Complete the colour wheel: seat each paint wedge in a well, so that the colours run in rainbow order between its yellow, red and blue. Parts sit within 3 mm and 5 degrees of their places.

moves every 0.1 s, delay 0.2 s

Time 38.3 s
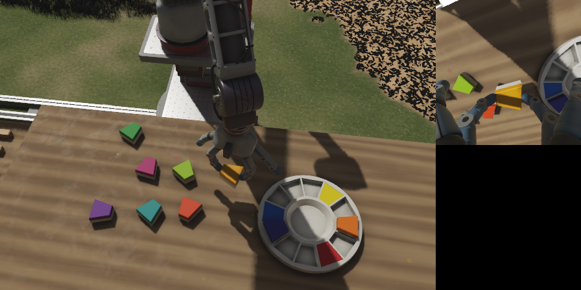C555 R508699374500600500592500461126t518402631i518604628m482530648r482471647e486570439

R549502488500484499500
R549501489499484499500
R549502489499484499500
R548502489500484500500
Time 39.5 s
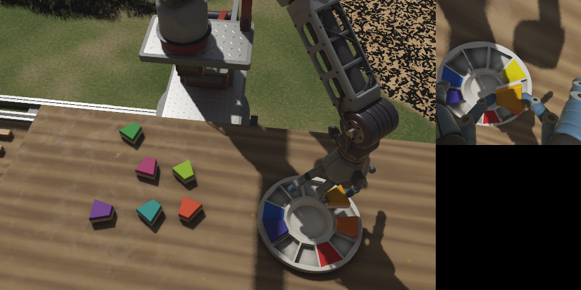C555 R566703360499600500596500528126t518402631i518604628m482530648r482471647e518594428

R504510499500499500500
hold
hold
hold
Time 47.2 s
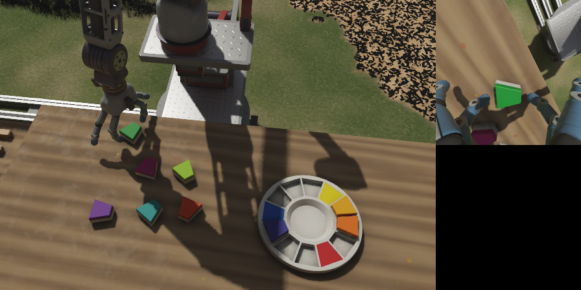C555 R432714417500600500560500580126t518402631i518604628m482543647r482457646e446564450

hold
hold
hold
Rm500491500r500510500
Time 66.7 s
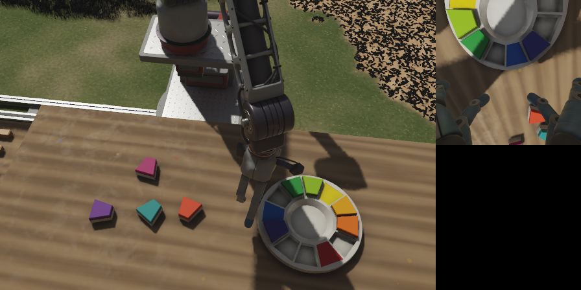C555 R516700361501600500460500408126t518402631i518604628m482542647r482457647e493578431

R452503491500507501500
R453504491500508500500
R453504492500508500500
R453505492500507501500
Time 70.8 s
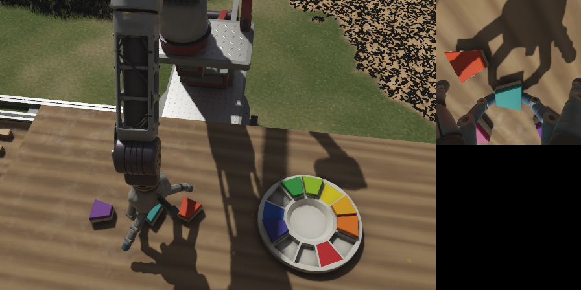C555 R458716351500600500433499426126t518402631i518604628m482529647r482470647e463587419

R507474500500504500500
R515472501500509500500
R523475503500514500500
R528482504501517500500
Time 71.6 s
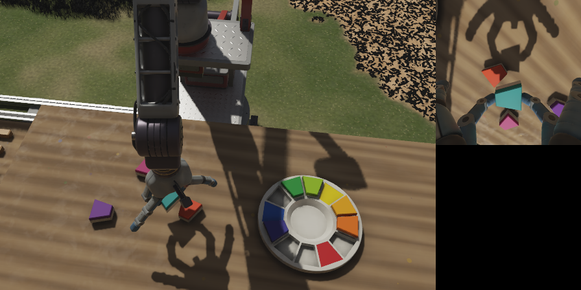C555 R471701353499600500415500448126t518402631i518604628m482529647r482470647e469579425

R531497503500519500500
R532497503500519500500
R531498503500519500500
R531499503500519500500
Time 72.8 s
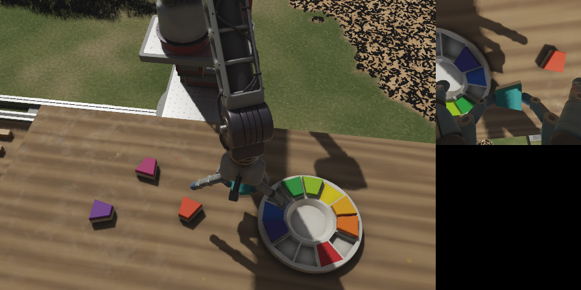C555 R510699357500600500404500527126t518402631i518604628m482529647r482470647e488579429

R531505504500519500500
R531506504500519499500
R528509503500517499500
R523511502500514500500
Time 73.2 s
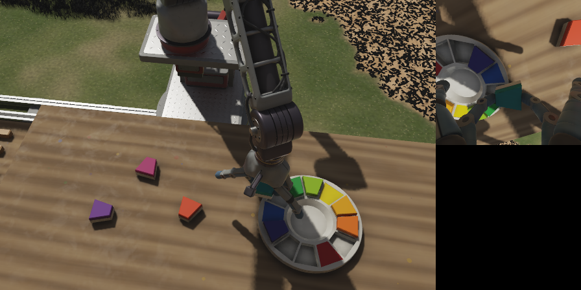C555 R523701358499600500414500552126t518402631i518604628m482529647r482470647e495581429

R515514502500509500500
R508514501500505500500
R503510501
R501503500
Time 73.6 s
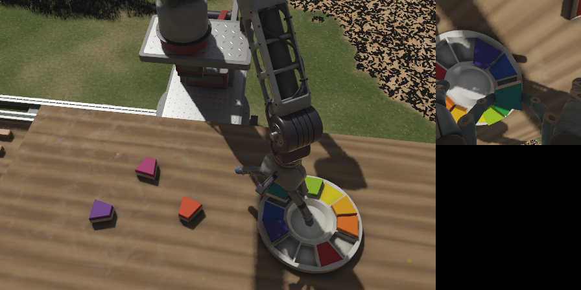C555 R531706359500600500425500566126t518402631i518604628m482529647r482470647e501585427

hold
hold
R499501499
R499502498
R499503498
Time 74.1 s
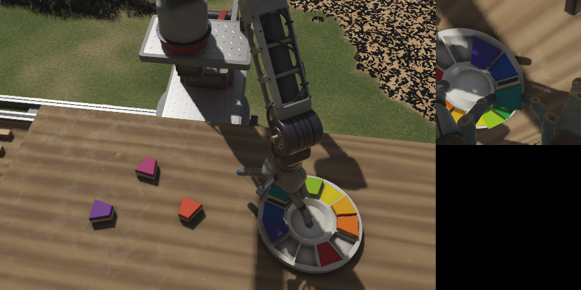C555 R532708359500600500425500567126t518402631i518604628m482529647r482470647e502586426

R499504499
R499504500
R500504500
R500504500
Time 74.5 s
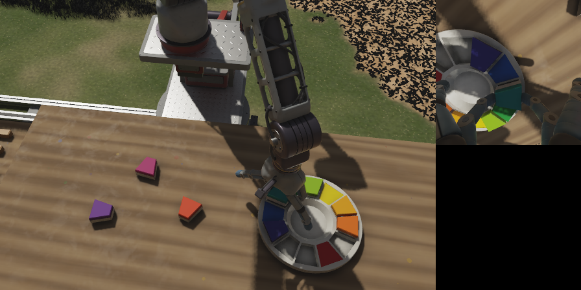C555 R531709359500600500425500567126t518402631i518604628m482529647r482470647e502587426

R500505500
R500504500
R500504500
hold
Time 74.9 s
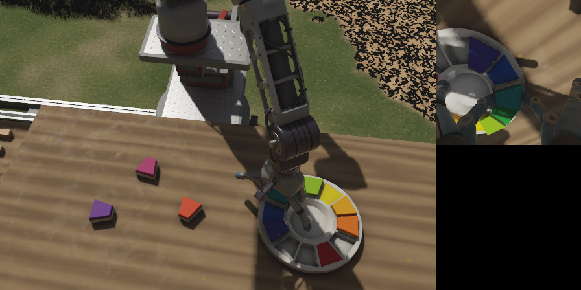C555 R531711359500600500425500567126t518402631i518604628m482529647r482470647e502588425

R500502500
hold
hold
hold
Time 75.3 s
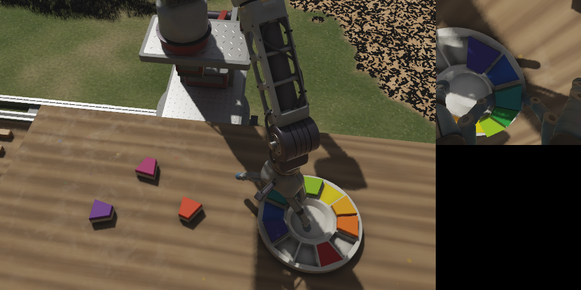C555 R531712359500600500425500567126t518402631i518604628m482529647r482470647e502588424

Rm500510500r500490500
Rm500514501r500486501
Rm500515501r500485501
Rm500513499r500489499
Rm500504499r500497499
Rm500499499r500501499
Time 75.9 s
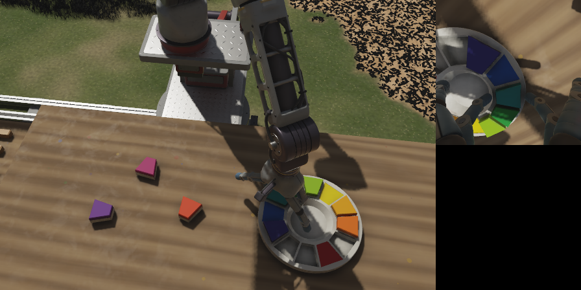C555 R531712359500600500425500567126t518402631i518604628m482541648r482459648e502588424

hold
Rr500502499
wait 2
R499492500
R497484499
R489476499500498500500
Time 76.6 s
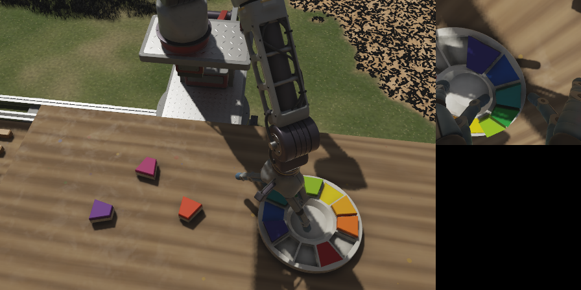C555 R531712359500600500425500567126t518402631i518604628m482543647r482457646e502588424

R478475498500496500500
R465479497500494500500
R455487496500492500500
R451493496500492500500
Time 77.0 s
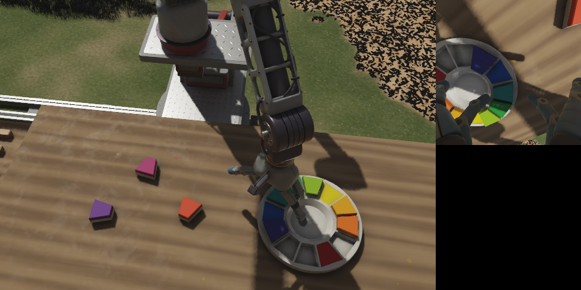C555 R525702358500600500423500564126t518402631i518604628m482543647r482457646e498583427

R450496496500492500500
R450498495500491500500
R449499496500491501500
R450500496500491501500
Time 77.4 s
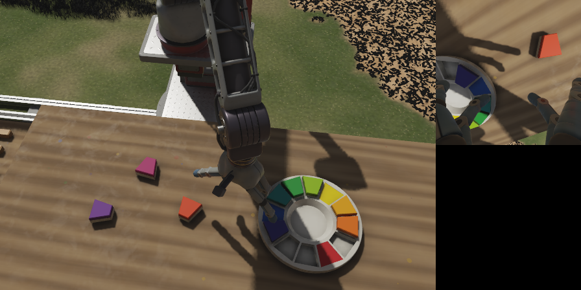C555 R505700356500600500416501554126t518402631i518604628m482543647r482457646e488579429

R451501495500492501500
R451501495500492500500
R450502495500492500500
R449502495500491500500
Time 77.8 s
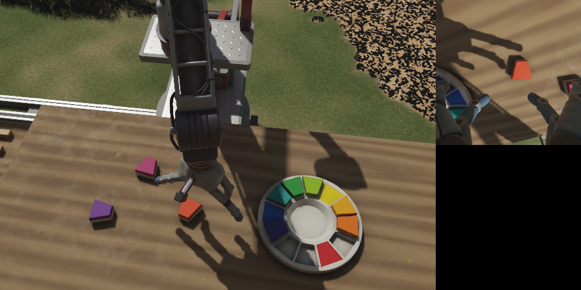C555 R485700355500600500410500543126t518402631i518604628m482543647r482457646e478578428

R450503495500491501500
R450504496500491501500
R450505495500492501500
R449506495500492500500
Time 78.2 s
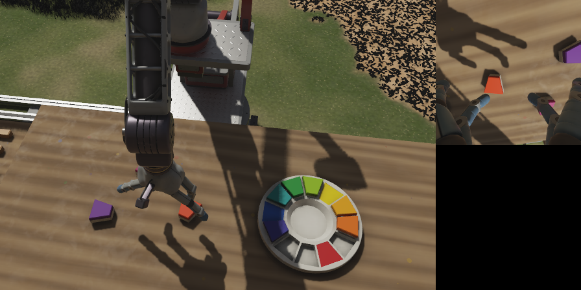C555 R464701353500600500405500532126t518402631i518604628m482543647r482457646e467578426

R450505495500492500500
R451506495500491500500
R453508495500492501500
R457509495500493501500
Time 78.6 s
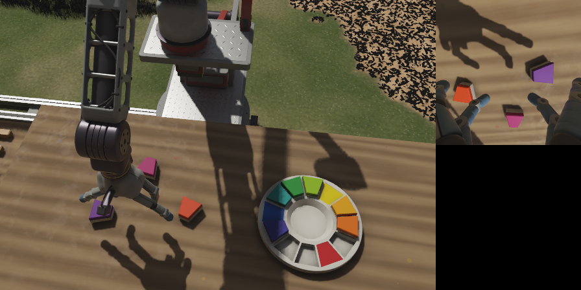C555 R443703351500600500402500520126t518402631i518604628m482543647r482457646e457581424

R464510497500494500500
R475511499500496500500
R485511499500497500500
R494507499
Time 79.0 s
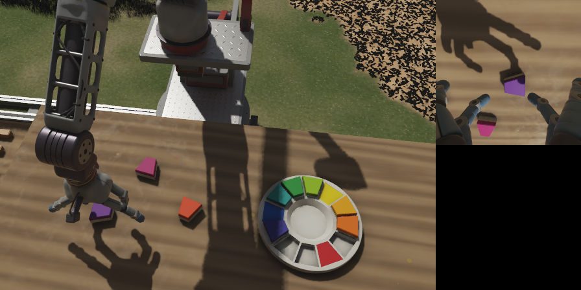C555 R427707349501600500401500510126t518402631i518604628m482543647r482457646e447586422

R498503500
hold
hold
R501502500
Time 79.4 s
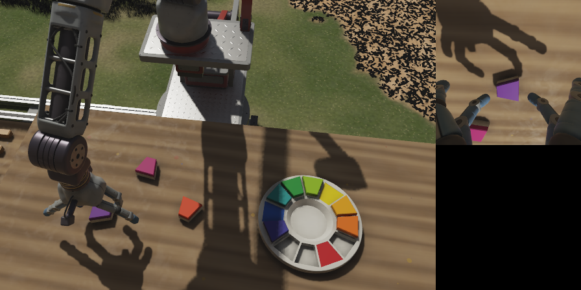C555 R424709349500600500400500508126t518402631i518604628m482543647r482457646e445589420

R501504499500501501500
R501508499
R501509499500501500500
R501510499
R501509499
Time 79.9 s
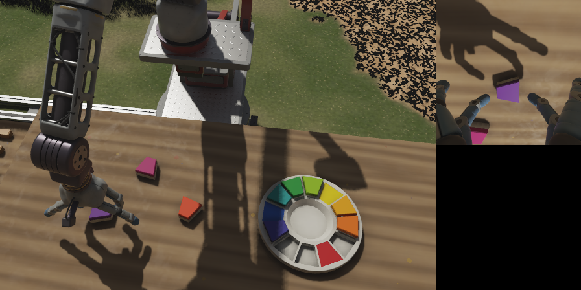C555 R424711349499600500400499509126t518402631i518604628m482543647r482457646e445589420

R501508500
R500506500
hold
hold
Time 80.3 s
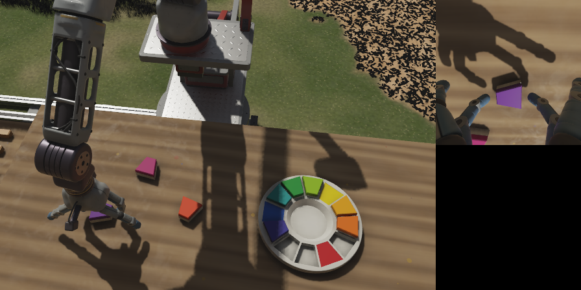C555 R425715349500600500400500510126t518402631i518604628m482543647r482457646e445591418

hold
hold
Rm500491500r500510500
Rm500487500r500512500
Rm500488500r500511500
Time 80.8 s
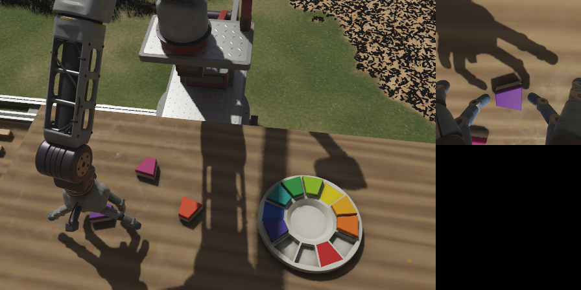C555 R425715349500600500400500510126t518402631i518604628m482543647r482458646e445592418

Rm500489500r500510500
Rm500492500r500508500
Rm500490499r500509500
Rm500487498r500511499
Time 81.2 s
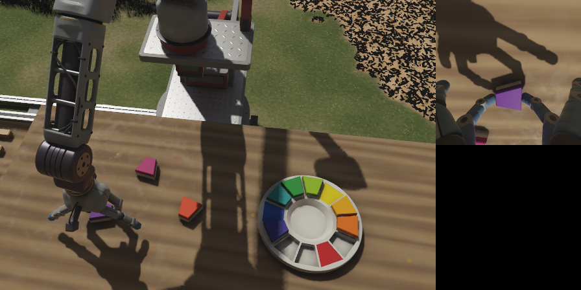C555 R425715349500600500400500510126t518402631i518604628m482530647r482470647e445592418

Rm500485496r500512498
Rr500514497
Rr500515496
Rm500485496
hold
R500499500
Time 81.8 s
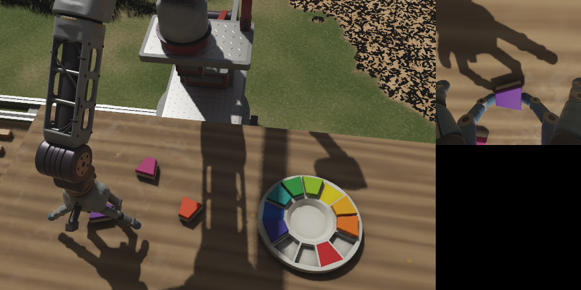C555 R425715349500600500400500510126t518402631i518604628m482529647r482470648e445592418

R501492500
R503484500
R510476499500498500500
R520473497500495500500
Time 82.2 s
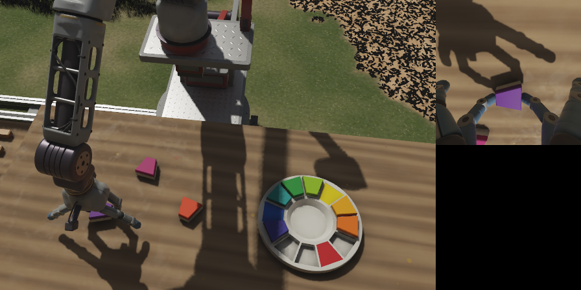C555 R425713349500600500400500510126t518402631i518604628m482529647r482471647e445591418

R533476494500492500500
R543482492500490500500
R549488491500489500500
R550491492500488500500
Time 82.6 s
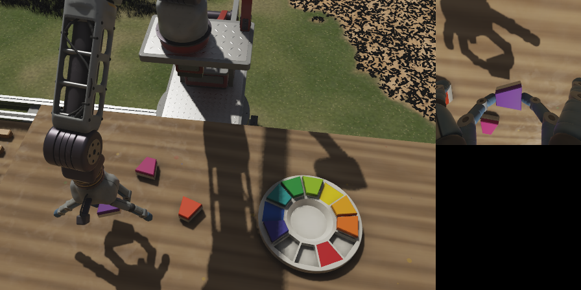C555 R435704347500600500400500502126t518402631i518604628m482529647r482471647e450586421

R549494492500488500500
R549494492500488500500
R550496491500488499500
R550497491500488499500
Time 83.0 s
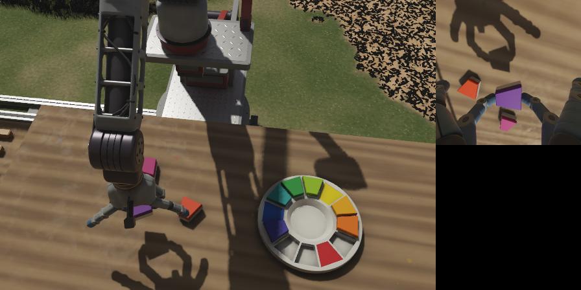C555 R455700344499600500401499485126t518402631i518604628m482529647r482471647e461584421

R550498491500489500500
R550498491500489500500
R550499492500488499500
R549500492500488499500
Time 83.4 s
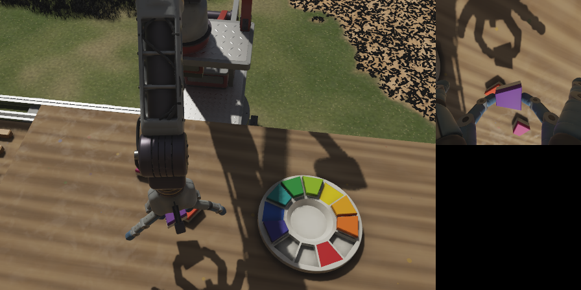C555 R476699340499600500405499469126t518402631i518604628m482529647r482471647e471585420

R549500492500488500500
R550501491500488500500
R550501491500488500500
R550502491500489499500
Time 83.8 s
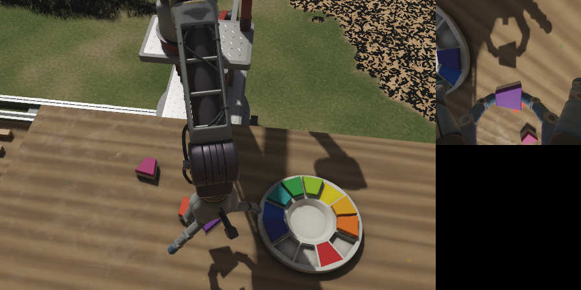C555 R496699336499600500412500453126t518402631i518604628m482529647r482471647e481589418

R550503491500489499500
R550504491500488500500
R550505491500488500500
R548507492500489500500
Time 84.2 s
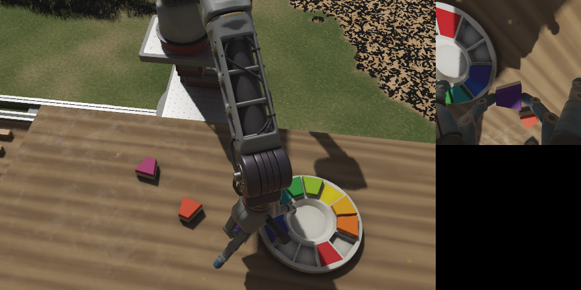C555 R517700333500600500421500439126t518402631i518604628m482529647r482471647e492596415

R542510493500490499500
R534512494500492499500
R521514496499495499500
R512514498499497500500
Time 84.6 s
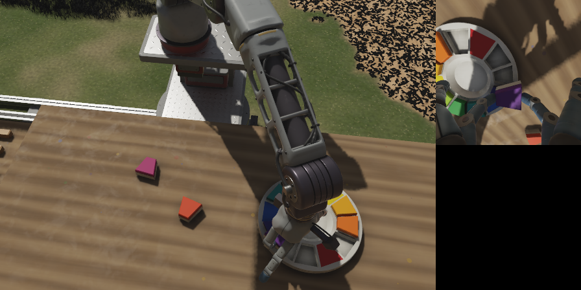C555 R535703329500600500431500427126t518402631i518604628m482529647r482471647e502606412

R504509499
hold
hold
hold
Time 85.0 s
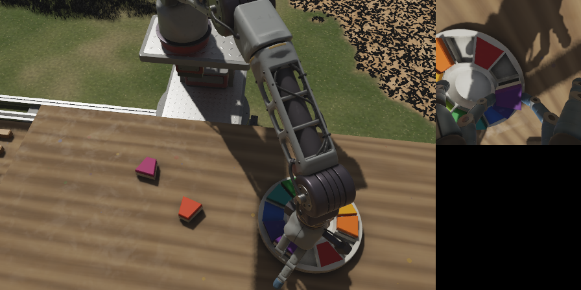C555 R540707328500600500434500425126t518402631i518604628m482529647r482471647e506612410

R501501500
R501502499
R501503499
R500504499
R500504500
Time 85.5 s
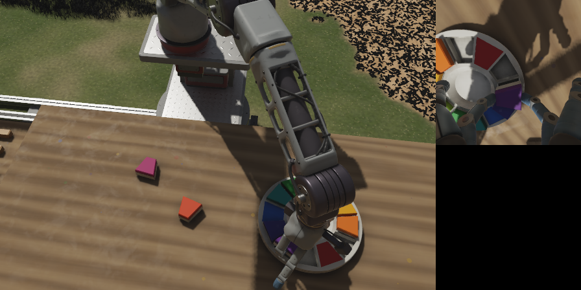C555 R540708328500600500434500425126t518402631i518604628m482529647r482471647e506612410

R500505500
R500505500
R500506500
R500506500
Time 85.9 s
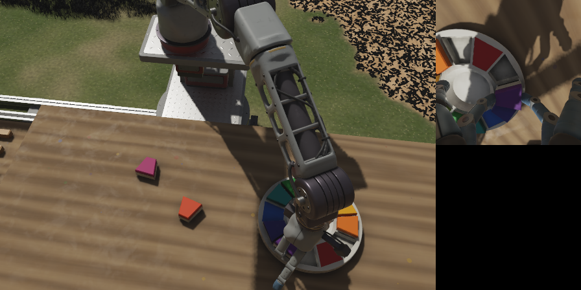C555 R540709328500600500434500425126t518402631i518604628m482529647r482471647e506613410

R500506500
R500504500
R500502500
hold
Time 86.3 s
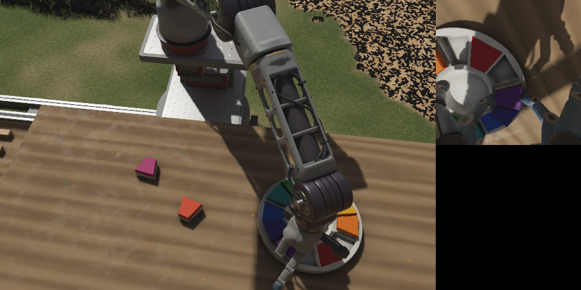C555 R540712328500600500434500425126t518402631i518604628m482529647r482471647e506615409

R500501500
hold
hold
Rm500513500r500487500
Rm500515501r500485501
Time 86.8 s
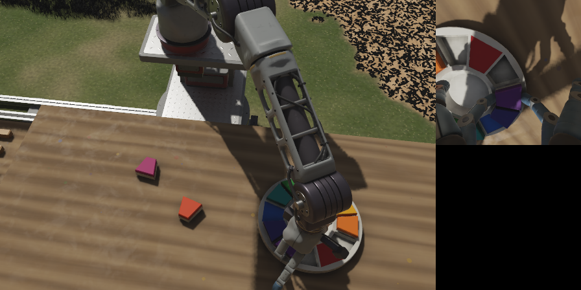C555 R540713328500600500434500425126t518402631i518604628m482529647r482471647e506615409

Rm500515501r500485501
Rm500511499r500490499
Rm500503499r500498499
Rm500499499r500502499
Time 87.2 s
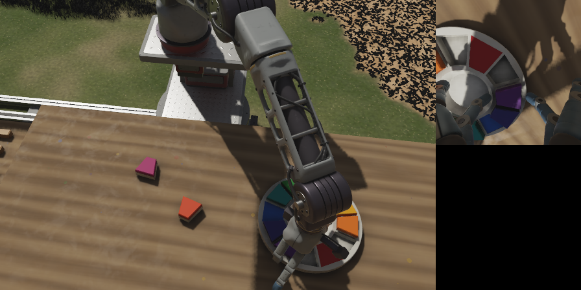C555 R540713328500600500434500425126t518402631i518604628m482542648r482458648e506615409

Rm500497499
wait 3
R500492501
R498484502
R491476506500499500500
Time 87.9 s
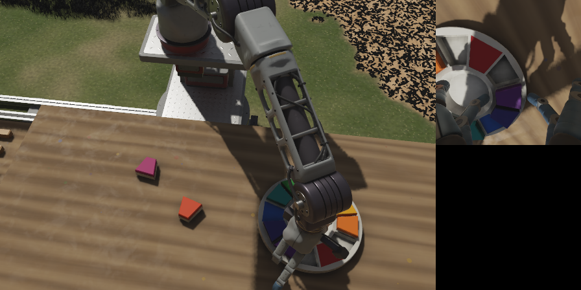C555 R540713328500600500434500425126t518402631i518604628m482543646r482457647e506615409

R482476511501498500500
R472479518500496500500
R465486522500495500500
R460491526500494500500
